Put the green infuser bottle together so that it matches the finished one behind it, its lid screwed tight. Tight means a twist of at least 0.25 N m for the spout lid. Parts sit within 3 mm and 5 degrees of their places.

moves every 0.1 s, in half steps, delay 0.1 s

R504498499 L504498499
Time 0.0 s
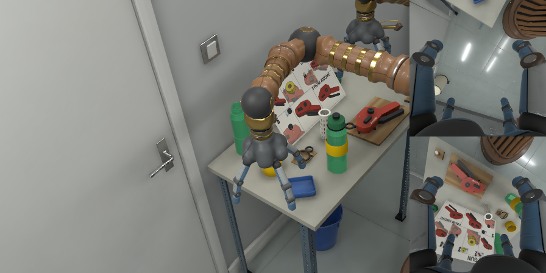C539 R603755630500600500411500455195t500390679i609500679m500609679r391500679e693727659 L502747487500600500589500545196t500610679i610500679m500390679r390500679e545696578

R504492499 L504492499
R502480499e497482499 L504478499e503484503
R502464499e497464499 L504462499e503468503
R504450499e497454499 L504452499e503460501
R505448496e496454499 L504448499e501458502
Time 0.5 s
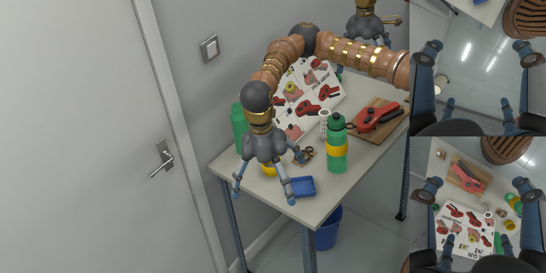C539 R602749630500600500411500455195t500390679i609500679m500609679r391500679e693722659 L502741487500600500589500545196t500610679i610500679m500390679r390500679e545691578

R503454497e497458499 L504452499e503460501
R502464499e499464498 L504464499e503466503
R503478501e502474499 L502478499e503478503
hold
L504498499
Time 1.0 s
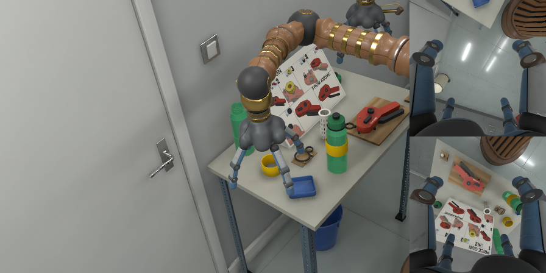C539 R603740630500600500411500455195t500390679i609500679m500609679r391500679e693712659 L502732487500600500589500545196t500610679i610500679m500390679r390500679e545681578

hold
hold
hold
B500502502
B501509507
B502518515
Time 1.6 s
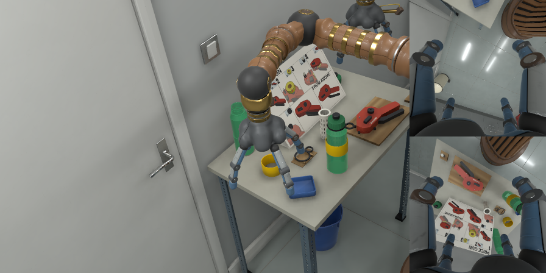C539 R602740630500600500411500455195t500390679i609500679m500609679r391500679e693712658 L502731486500600500589500545196t500610679i610500679m500390679r390500679e545681578

B503527523
B503535531
B503542536
B503548540
B504551543
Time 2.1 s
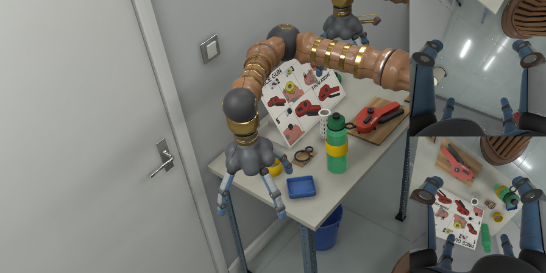C539 R577740614500600500416500446195t500390679i609500679m500609679r391500679e664712652 L490732462500600500584500554196t500610679i610500679m500390679r390500679e525681557

B504552545
B503551545
B503550544
B503546541
B503541536
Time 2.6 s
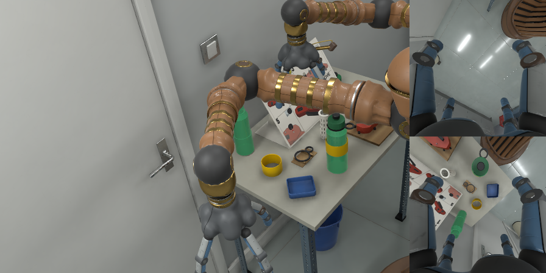C539 R535740581500600500426500433195t500390679i609500679m500609679r391500679e615712633 L476732417500600500574500567196t500610679i610500679m500390679r390500679e494681517

R507498502 B503534530
B503526523
B502517515
B501508507
hold
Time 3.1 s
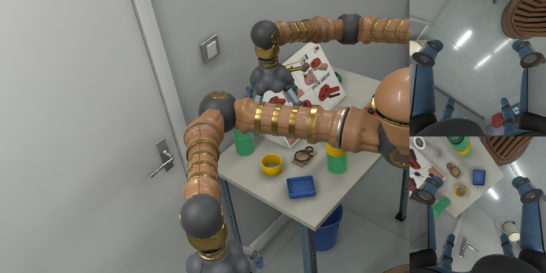C539 R513740558501600500433501426195t500390679i609500679m500609679r391500679e588712618 L471732388500600500567499574196t500610679i610500679m500390679r390500679e479680490

hold
hold
hold
hold
hold
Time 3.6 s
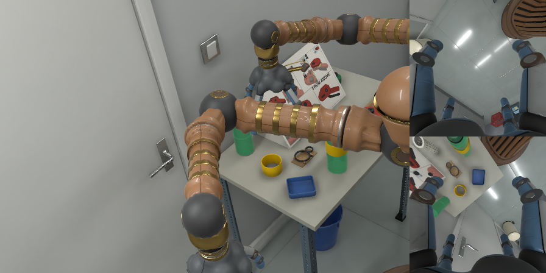C539 R513740558500600500433500425195t500390679i609500679m500609679r391500679e587712618 L471731388500600500567500575196t500610679i610500679m500390679r390500679e479681489

hold
hold
hold
hold
L502500499
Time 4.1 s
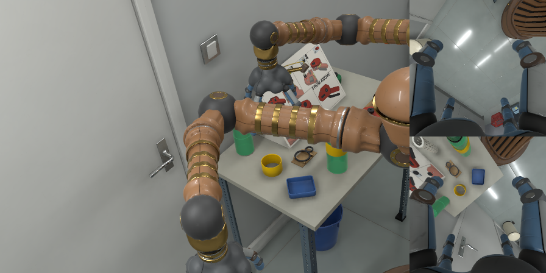C539 R513740558500600500433500425195t500390679i609500679m500609679r391500679e587712618 L471731388500600500567500575196t500610679i610500679m500390679r390500679e478681489

L500502500
L496502501497502499500
L493504505496502499500
L492506507494502500500
L488510508492504501500e508536523
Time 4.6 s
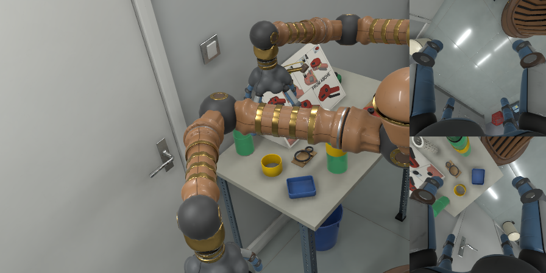C539 R513740557500600500433500425195t500390679i609500679m500609679r391500679e587712618 L470733388501600498567501574196t500610679i610500679m500390679r390500679e479682490

L482512510489504500500
L478514510489504500500
L475516513489506500500e515548531
L474518516487508500500
L471520519485508501500e521560537
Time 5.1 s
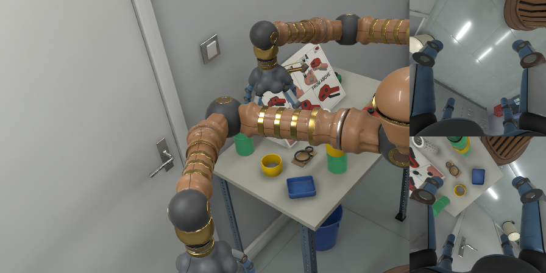C539 R513740558500600500433500425195t500390679i609500679m500609679r391500679e587711618 L464737391501599489570507571196t500610679i610500679m500390679r390500679e482692497

L467522522484508501500
L464522525484510501500e530566538
L463522528484510501500
L464528530482512504500e538572536
L459530535482514504500
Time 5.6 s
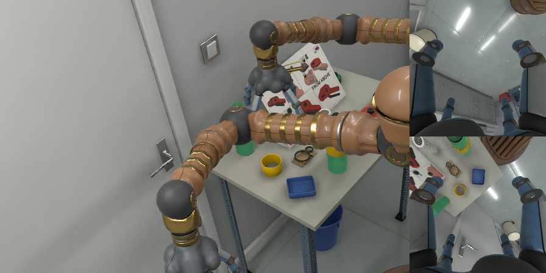C539 R513740558500600500433500425195t500390679i609500679m500609679r391500679e587711618 L453743397500597474576517563196t500610679i610500679m500390679r390500679e489708506

L459528540482514504500e545576533
L458528542483514506500e550578527
L459530546483516506500
L460532550484516508500e557574523
L462534556484518510500
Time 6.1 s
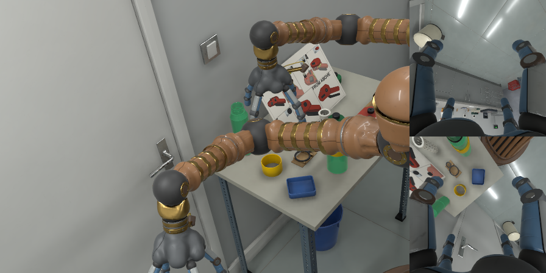C539 R513740558500600500433500425195t500390679i609500679m500609679r391500679e587711618 L440752407491591459583530548196t500610679i610500679m500390679r390500679e501728515

L463536564486520509500e564576518
L466536578489522510500
L472536588493522511500e573562521
L480532596498522511500
L491526594502522512500
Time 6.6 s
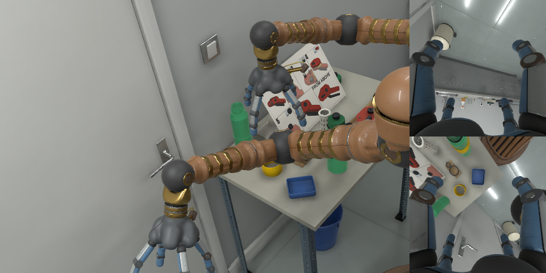C539 R513740558500600500433500425195t500390679i609500679m500609679r391500679e587711618 L429762427475584451586542528196t500610679i610500679m500390679r390500679e520748520

L497522590504522511500
L500520585505520509500
L501518582505518509500
L504514577505516509500
L506512572505516509500
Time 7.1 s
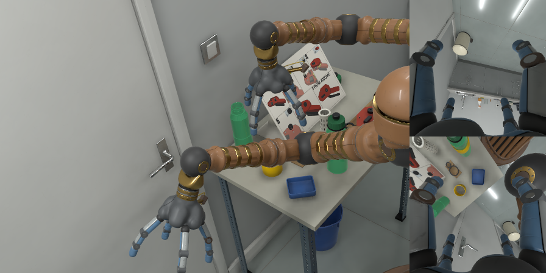C539 R513740558500600500433500425195t500390679i609500679m500609679r391500679e587711617 L427769452459581459586550513196t500610679i610500679m500390679r390500679e538757526

L508510565505516507500
L510508560505514507500
L511508556504512505500
L511506549504512505500
L510504541504510505500
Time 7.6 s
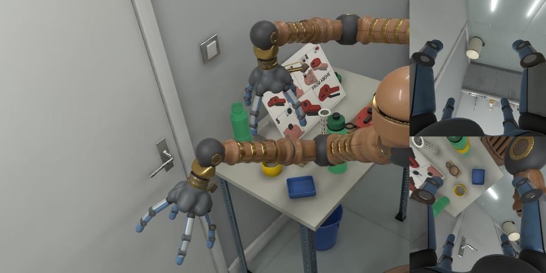C539 R513740558500600500433500425195t500390679i609500679m500609679r391500679e587711617 L428772470448579469583555503196t500610679i610500679m500390679r390500679e551763527

L507502533503508503500
L507502527503506503500
L505502521503506503500
L505500513
L505498507500502500500
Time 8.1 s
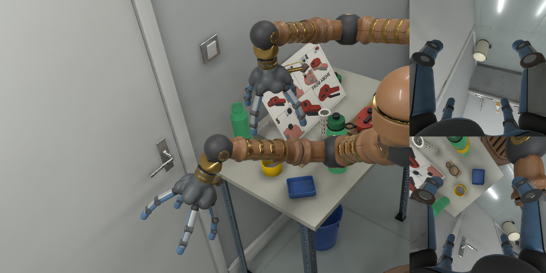C539 R513740558500600500433500425195t500390679i609500679m500609679r391500679e587711617 L430773479443578475581559498196t500610679i610500679m500390679r390500679e558766526

hold
hold
hold
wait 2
L506496498
Le500494506
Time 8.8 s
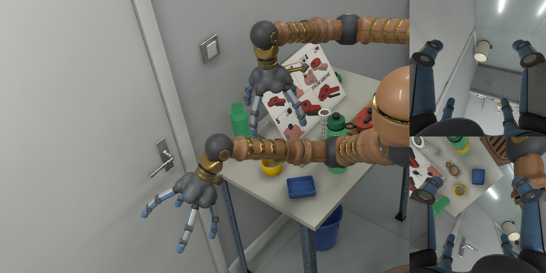C539 R513740558500600500433500425195t500390679i609500679m500609679r391500679e587711617 L430773480443578475581558498196t500610679i610500679m500390679r390500679e558766526

hold
hold
R503504501500502500500t500501500i499500500m500499500r501500500e504494505 L503500503503502501500
R502510506t500503500i498500500m500498500r502500500e508488510 L506502511506506500500i499500500m500501500r501500500
R501516508500504500500t500506502i491500503m500491503r509500503e512482517 L511506519510510499500t500496501i493500502m500506502r507500502
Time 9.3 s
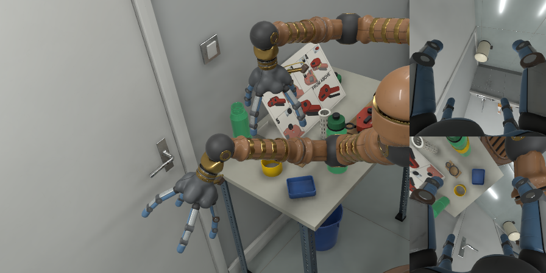C539 R513741558500600500433500426195t500391679i609500679m500609679r391500679e587711618 L430773481442578477581559498196t500610679i610500679m500390679r390500679e559765527

R500522511500508500500t500501500i499500500m500499500r501500500e515476520 L516508526515514499500t500498500i498500500m500502500r502500500
R501528515500510500500t500503501i495500502m500495502r505500502e516476522 L519514531519518500500t500495501i493500502m500508502r507500502
R499532515500510500500t500513503i480500504m500480504r520500504e518476521 L521516537521520499500t500488503i482500504m500518504r518500504
R499536515498510501500t500502499i498500499m500498499r502500499e517478517 L520518540523522498500t500499500i499500500m500501500r501500500
R498534513499512503500t500500498e517476517 L518516540523522498500t500494502i490500502m500509502r510500502
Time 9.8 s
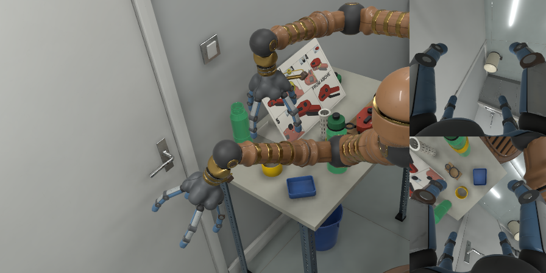C539 R512749562501600500427501431173t500402682i595500683m500595683r405500683e591705623 L434777491441581499581559494177t500600681i596500682m500404682r404500682e562767527

R498538513501512502500t500497497i507500496m500507496r493500496e513478514 L518520540522522497500t500505498i508500497m500492497r492500497
R497536516500510500500t500502499i501500498m500501498r499500498e510480511 L516516541523522498500t500498500i497500500m500503500r503500500
R497536516498510501500t500505500i498500499m500498499r502500499 L516514541525522498500t500487501i483500501m500518501r518500501
R499536515498512501500t500507500i496500500m500496500r504500500 L518516540525522498500t500499498i504500498m500496498r496500498
R499536515500512500500t500505500i496500500m500496500r504500500e508518504 L516516539523522498500t500497499i500500499m500500499r500500499
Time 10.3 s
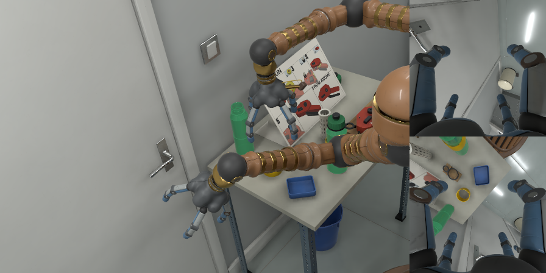C539 R511760566500600500420500440177t500402679i599500679m500599679r401500679e594700626 L439782503445579528580559490164t500594681i589500682m500411682r411500682e563766527

R499538515501510502500t500502500i496500500m500495500r504500500 L516518539523522498500t500506498i511500497m500489497r488500497
R500536517501510502500t500501500i496500500m500496500r504500500 L518518540523522498500r495500498
R500536517500510500500t500504500i496500500m500496500r504500500 L519518542523522498500t500501499i502500498m500498498r498500498e491494505
R497536516500510500500t500502500i495500500m500495500r505500500 L518518540523522498500r500500499
R497538516501512502500t500504500i495500500r505500500 L518516540523522498500t500498500r501500500
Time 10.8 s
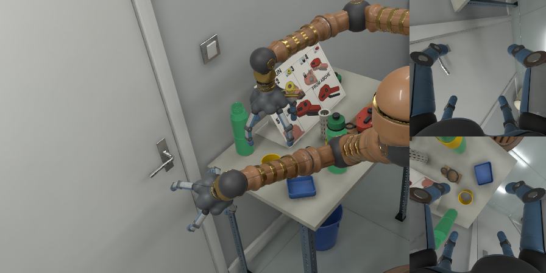C539 R510770571501600500414500448164t500408679i593500679m500592679r407500679e597705627 L444787516454571554578561487177t500598679i598500679m500402679r402500679e563766527

R498538518501512502500t500507500i495500500m500495500r505500500e507518502 L518518538522522497500i499500500m500501500r501500500
R498536520500510500500t500505500i495500500m500495500r505500500 L517518536522522497500t500498500i498500500m500502500r503500500
R498536518500510500500t500507500i495500500m500495500r505500500 L516518539523522498500t500495501i492500502m500508502r508500502
R497538516500512500500t500502500i495500500m500495500r505500500 L518518540523522498500t500499500i497500500m500503500r502500500
R499536515501512502500t500506500i495500500m500495500r505500500 L518518540523522498500t500497501i494500501m500506501r506500501e480494498
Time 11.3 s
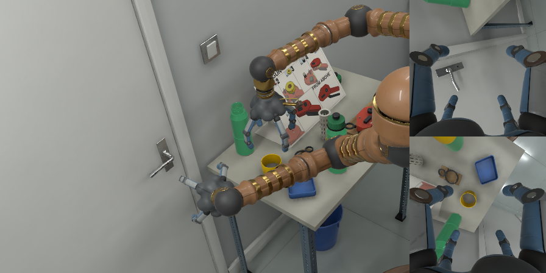C539 R509781576501600500409500458149t500416679i585500679m500585679r415500679e599711628 L448792528469558575576562483168t500594679i593500679m500407679r407500680e560766527

R498534513501510502500t500502500i495500500m500495500r505500500 L516516539523522498500t500489501i482500501m500518501r518500501
R498532511500510500500t500507500i495500500m500495500r505500500 L516516541523522498500t500498499i500500499m500500499r500500499
R496532514500510500500t500503500i495500500m500495500r505500500 L518520540523522498500t500495500i491500500m500509500r508500500
R496534514501512502500t500507500i495500500m500495500r505500500e501514496 L516518539523520498500t500504499i508500499m500492499r492500499e485514480
R498538513501512502500t500502500i495500500m500495500r505500500 L516516539523520498500t500501499i504500499m500496499r497500499e489526468
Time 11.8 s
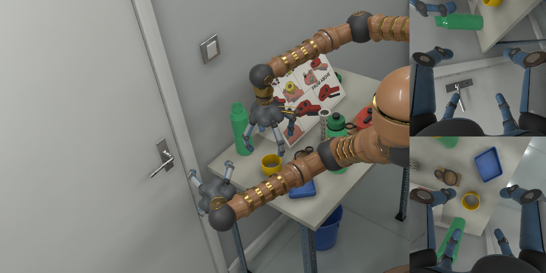C539 R507791580500600500405500468136t500423679i578500679m500578679r422500679e600717627 L453797540487540591574565482153t500588680i584500680m500416680r415500680e555766525

R499538515500510500500t500507500i495500500m500495500r505500500 L516518539523522498500t500501499r495500499e489530462
R498538518500510500500t500504500i495500500m500495500r505500500 L516520539523522498500t500498499i500500499m500500499r500500499e484528461
R495536517503512501500i495500500m500495500r505500500 L516518539523520498500t500498500i499500500m500501500e482522466
R497536516503512501500t500504500i495500500m500495500r505500500 L516518539523520498500t500497500i498500500m500502500r502500500e480518467
R496536514500510500500t500505500i495500500m500495500r505500500 L517516543521520499500t500496501i496500501m500504501r503500501e476516468
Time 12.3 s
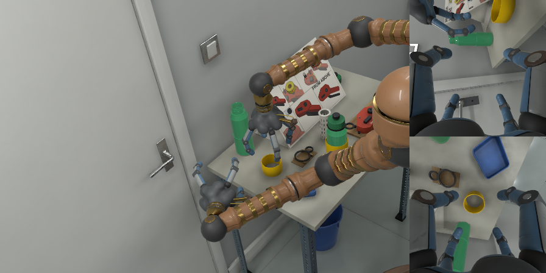C539 R506802585500600500402500478122t500429679i571500679m500571679r429500679e601721626 L458801552507520598571568481157t500588679i588500679m500412679r412500679e552773516

R496536514500510500500t500505500i495500500m500495500r505500500 L517518543521520499500t500492501i489500501m500510501r509500501e474512469
R498532513501510502500t500505500i495500500m500495500r505500500 L516516539519518500500t500499500i497500500m500503500r503500500
R500528513501508502500t500505500i495500500m500495500r505500500 L513514531516514499500t500494500i489500500m500511500r511500500e473504478
R501520510501506502500t500503500i495500500m500495500r505500500 L510508524513510500500t500503499i504500499m500497499r497500499
R500512506t500513497i481500496m500481496r519500496 L509506514506506500500t500502500
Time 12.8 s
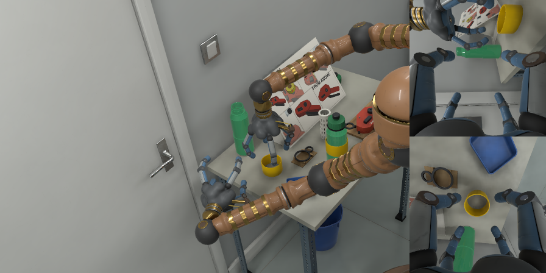C539 R505811589500600500401500487107t500437679i564500679m500564679r436500679e602726625 L462805562524502597569570481141t500581679i579500679m500421679r421500679e546776509

R501504504500502500500t500503499i496500499m500496499r504500499 L505500507503502501500
Rt500498501i503500501m500503501r497500501 L503498501i503500500r497500500
R504498499t500494502 L502498499500500500500
Ri505500501m500505501r495500501
Rt500499500
